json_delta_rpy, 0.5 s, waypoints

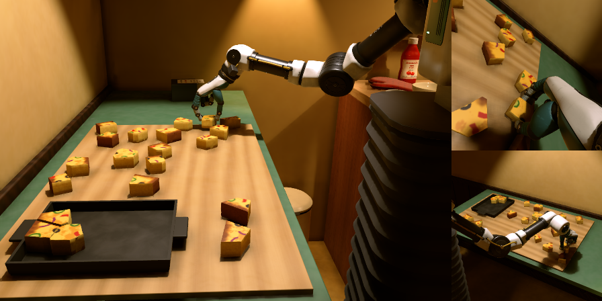R 564 -489 55, 0 0 -100, 100 0 0, 37, tips 15 20 125, 24 72 125, 6 72 125, -10 40 62, -21 40 56. Base. Camera 371 819 439, 10 -93 -36, -99 -11 1

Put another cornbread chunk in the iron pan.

{"arm": {"position": {"x": -59.1, "y": -5.8, "z": 40.6}, "rotation": {"roll": -0.5, "pitch": -0.1, "yaw": 16.2}, "grip": 0.24, "thumb": {"thumb_x": 0.8, "thumb_y": 8.8, "thumb_z": -1.8}, "index": {"index_x": -0.2, "index_y": -4.8, "index_z": -0.7}, "middle": {"middle_x": -0.4, "middle_y": -4.9, "middle_z": -1.0}, "ring": {"ring_x": 0.1, "ring_y": -0.1, "ring_z": -4.3}, "little": {"little_x": 0.2, "little_y": -0.2, "little_z": -3.0}}, "base": {"forward": -0.1, "left": -0.1, "turn_left": 0.0}}
